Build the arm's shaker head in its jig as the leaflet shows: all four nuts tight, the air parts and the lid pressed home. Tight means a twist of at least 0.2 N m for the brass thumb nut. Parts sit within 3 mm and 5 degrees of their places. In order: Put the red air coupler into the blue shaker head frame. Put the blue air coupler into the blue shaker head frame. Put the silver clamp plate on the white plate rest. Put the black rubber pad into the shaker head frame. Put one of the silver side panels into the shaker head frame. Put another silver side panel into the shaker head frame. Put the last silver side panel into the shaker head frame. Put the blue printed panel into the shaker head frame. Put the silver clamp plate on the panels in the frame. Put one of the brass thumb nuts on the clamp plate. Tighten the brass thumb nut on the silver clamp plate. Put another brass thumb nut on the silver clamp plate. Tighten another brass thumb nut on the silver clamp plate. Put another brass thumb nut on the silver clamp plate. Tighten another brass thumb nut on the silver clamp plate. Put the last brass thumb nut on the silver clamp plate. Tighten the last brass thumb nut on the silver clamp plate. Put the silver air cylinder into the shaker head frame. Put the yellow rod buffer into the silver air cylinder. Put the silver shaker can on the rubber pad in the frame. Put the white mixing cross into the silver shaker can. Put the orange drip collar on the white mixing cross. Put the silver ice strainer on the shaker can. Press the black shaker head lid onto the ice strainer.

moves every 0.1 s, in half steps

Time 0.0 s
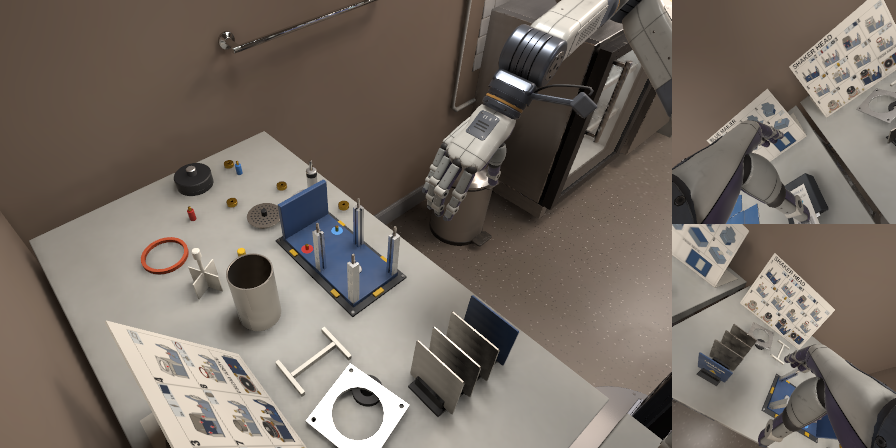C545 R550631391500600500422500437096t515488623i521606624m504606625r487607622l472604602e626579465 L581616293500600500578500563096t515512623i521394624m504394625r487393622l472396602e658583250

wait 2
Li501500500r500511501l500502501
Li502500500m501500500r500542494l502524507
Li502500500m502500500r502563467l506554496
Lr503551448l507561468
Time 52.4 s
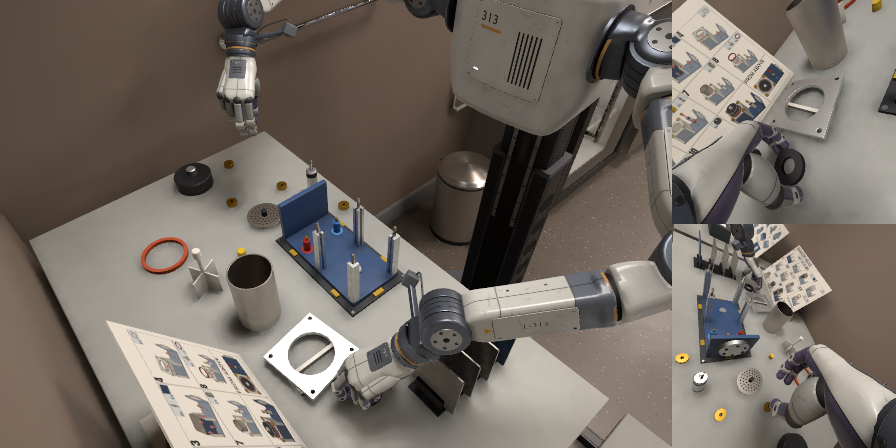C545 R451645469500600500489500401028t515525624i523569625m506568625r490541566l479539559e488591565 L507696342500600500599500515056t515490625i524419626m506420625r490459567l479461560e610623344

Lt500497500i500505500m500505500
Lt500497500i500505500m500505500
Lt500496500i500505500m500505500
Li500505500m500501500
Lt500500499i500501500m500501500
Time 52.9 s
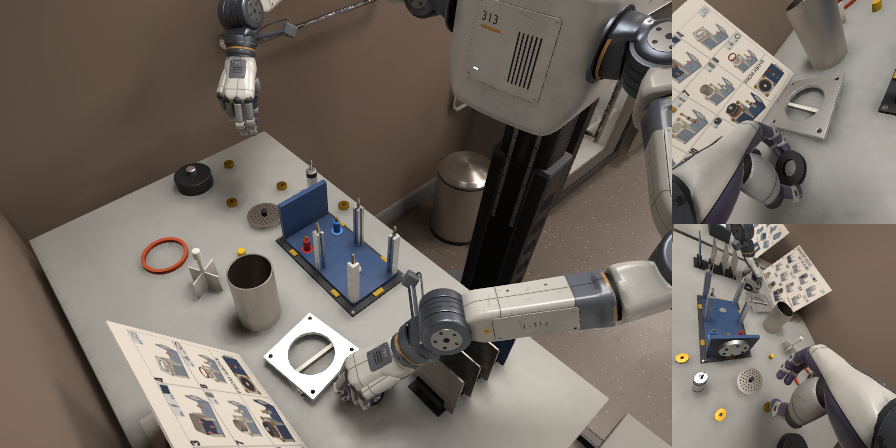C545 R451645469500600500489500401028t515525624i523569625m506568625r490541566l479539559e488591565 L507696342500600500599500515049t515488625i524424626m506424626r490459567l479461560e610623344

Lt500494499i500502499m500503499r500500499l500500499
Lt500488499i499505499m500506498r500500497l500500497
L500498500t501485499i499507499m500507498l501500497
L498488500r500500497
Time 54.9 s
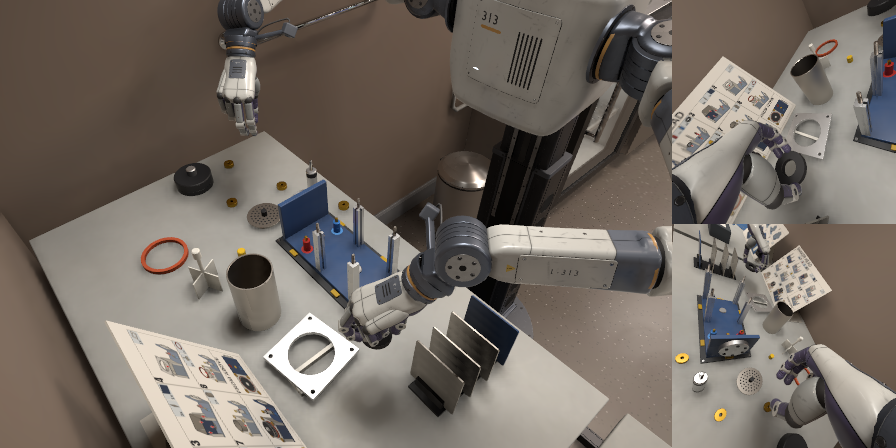C545 R451645469500600500489500401028t515525624i523569625m506568625r490541566l479539559e488591565 L511664354499600499600501503044t515486624i524427625m506427625r490458556l478459551e616610339

L524438605502532498500e505466493
L516452619502538498500
L504466627502540498500
L488472630502542500500
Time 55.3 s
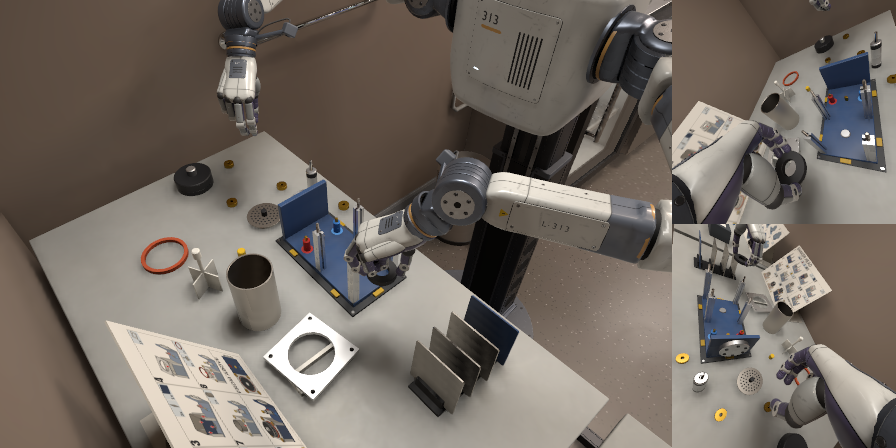C545 R451645469500600500489500401028t515525624i523569625m506568625r490541566l479539559e488591565 L513655374500600500598500481044t515486624i524427625m506427625r490458556l478459551e613605338

L474488622502540500500
L465504616500538500500
L464530598500530500500
L467554579502524500500e434528528
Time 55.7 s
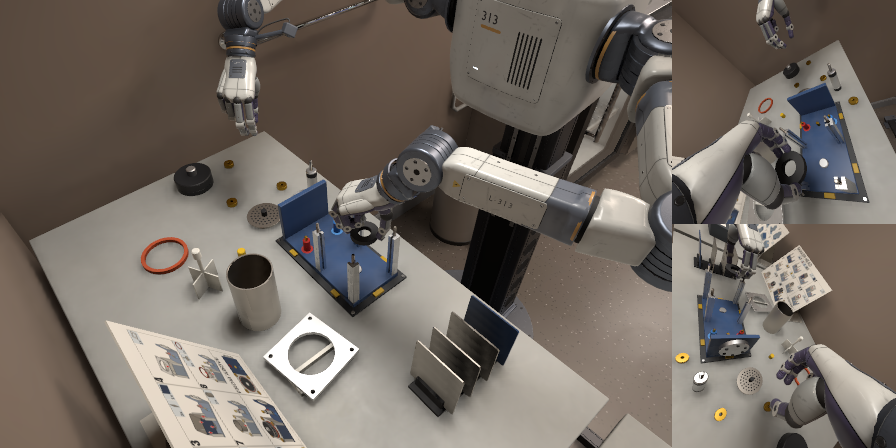C545 R451645469500600500489500401028t515525624i523569625m506568625r490541566l479539559e488591565 L507657399500600500589500455044t515486624i524427625m506427625r490458556l478459551e598608342

L475584555502518500500e454540526
L484602537500512500500
L493606519
L497596507500502502500
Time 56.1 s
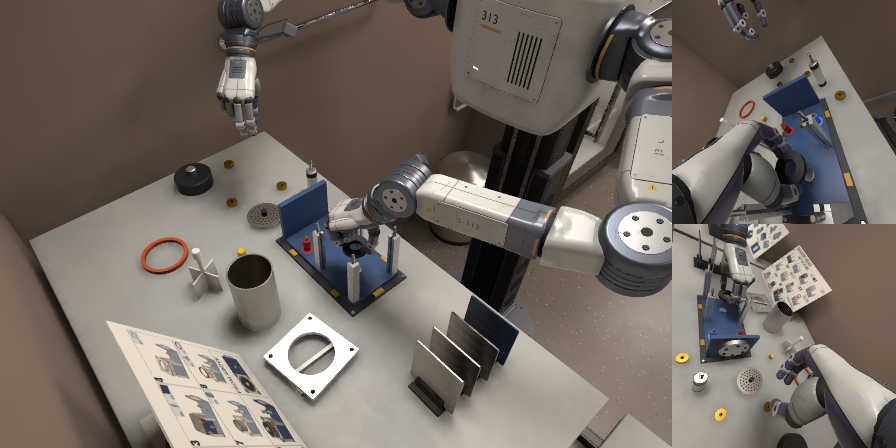C545 R451645469500600500489500401028t515525624i523569625m506568625r490541566l479539559e488591565 L504674406501600500586499449044t515486624i524427625m506427625r490458556l478459551e591617347

L500576498
L502560498
L500536500
L500518500
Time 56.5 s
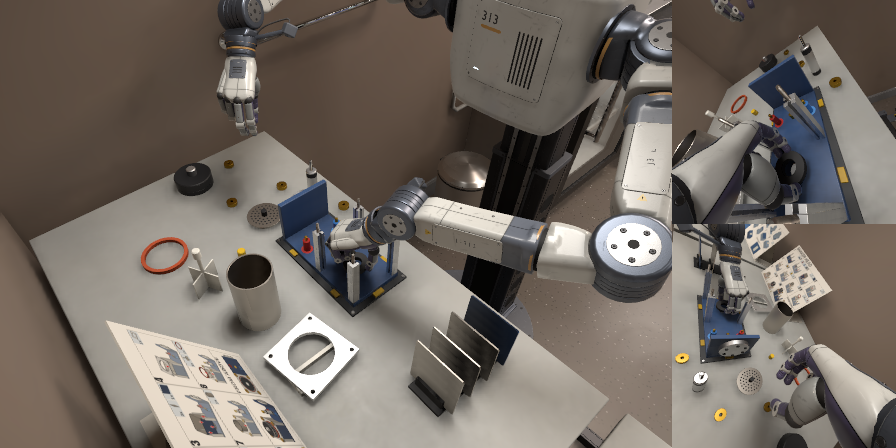C545 R451645469500600500489500401028t515525624i523569625m506568625r490541566l479539559e488591565 L503687406500600500586500448044t515486624i524427625m506427625r490458556l478459551e592624350

L500506500
L500504500
hold
hold
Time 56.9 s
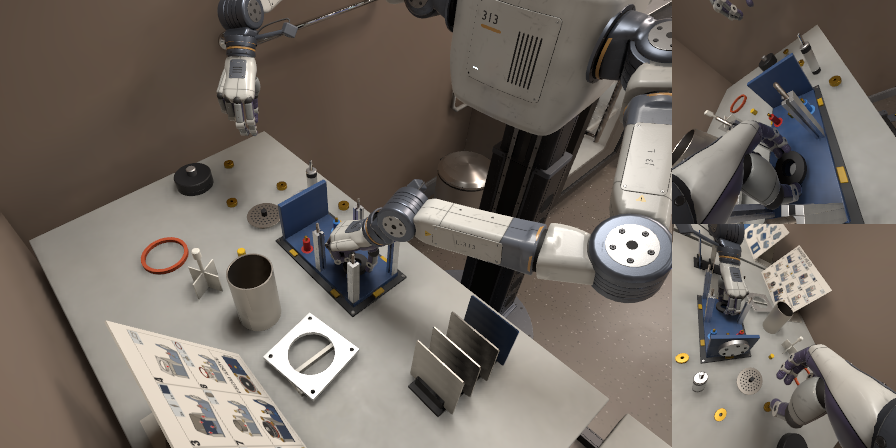C545 R451645469500600500489500401028t515525624i523569625m506568625r490541566l479539559e488591565 L503688406500600500586500448044t515486624i524427625m506427625r490458556l478459551e592625350

L500500500m500506499r500499499
hold
hold
hold
hold
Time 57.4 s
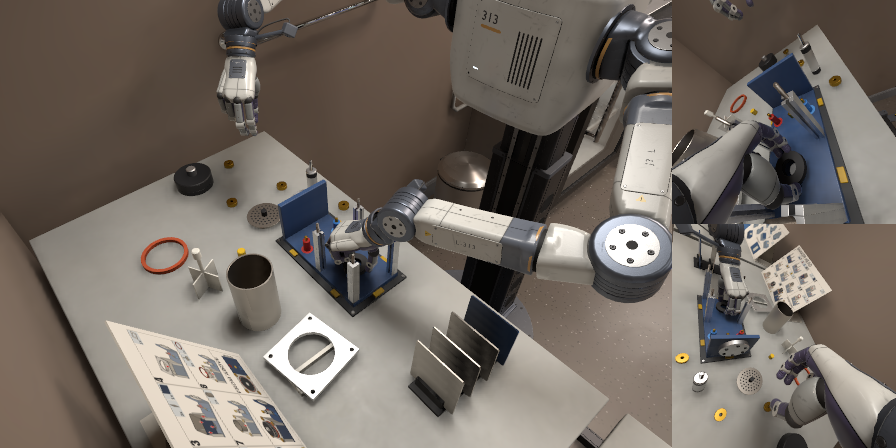C545 R451645469500600500489500401028t515525624i523569625m506568625r490541566l479539559e488591565 L503688406500600500586500448044t515486624i524427626m507427625r490457556l478459551e592625350

L500508500
L500516500
L502520502
L500516500
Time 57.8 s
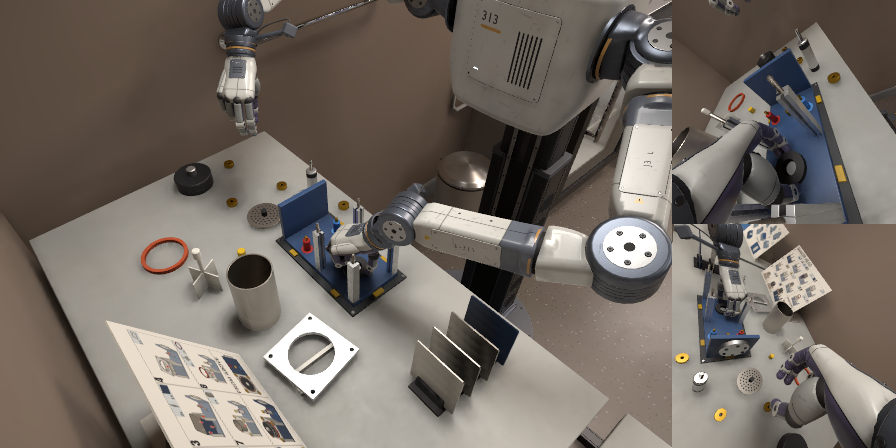C545 R451645469500600500489500401028t515525624i523569625m506568625r490541566l479539559e488591565 L504691406500600500586500448044t515486624i524427626m507427625r490457556l478459551e592626350

L500510500
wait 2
Lt501492499i499504499m500504499
Lt500499500i500501500m500501500
Lt500501500i500498500m500498500
Lt500503500i500496500m500496500
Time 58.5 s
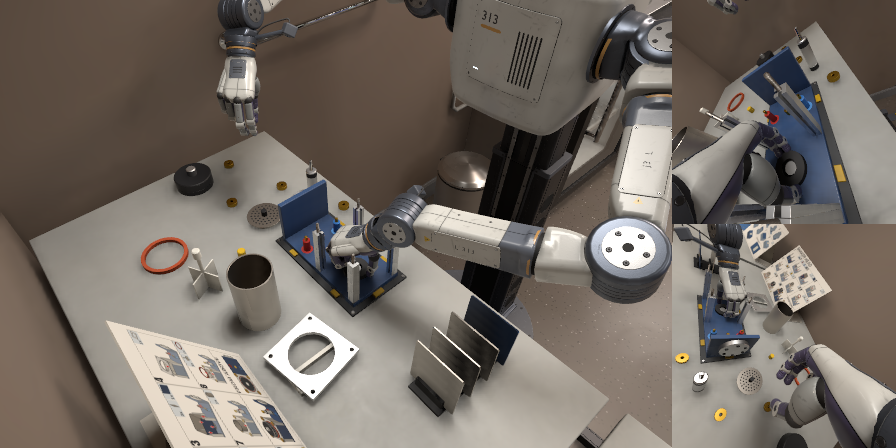C545 R451645469500600500489500401028t515525624i523569625m506568625r490541566l479539559e488591565 L504691406500600500586500448048t515489624i524426626m507425626r490457556l478459551e592627351

Lt500506500i500490500m500490500r500501502l500501502
Lr500503503l500501504
Lt500501500i500495500m500495500r500502506l500501503
Lt500497500i499499500r500501504l501501505
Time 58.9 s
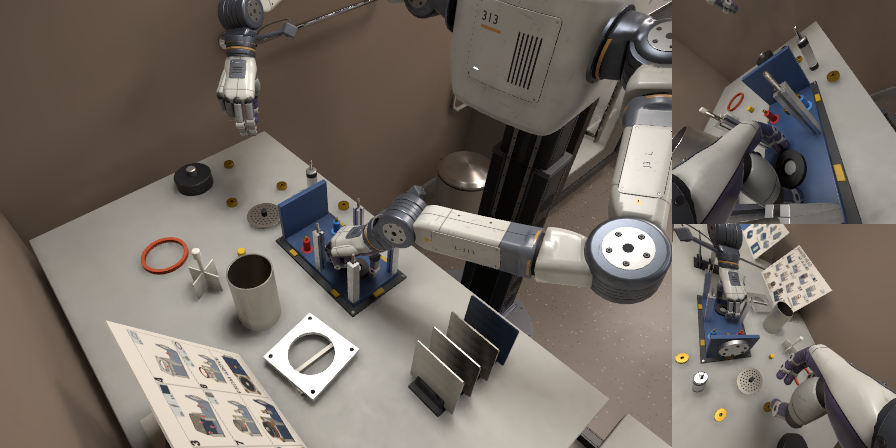C545 R451645469500600500489500401028t515525624i523569625m506568625r490541566l479539559e488591565 L504692406500600500586500448063t515494624i524416626m507416626r490460559l478460554e592627351

Ll501501504
Lr500500502l501501504
L500496500r500500502l500500502
L500488500r500500502
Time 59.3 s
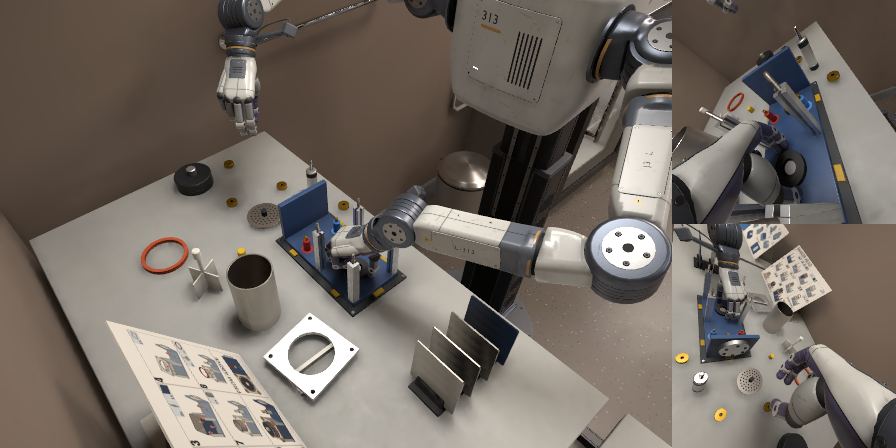C545 R451645469500600500489500401028t515525624i523569625m506568625r490541566l479539559e488591565 L504691406500600500586500448059t515490624i523416626m507416626r490460563l479461559e592627351

L500480500r500500502e497484494
L500480500r500500502
L500484500r500500502
hold
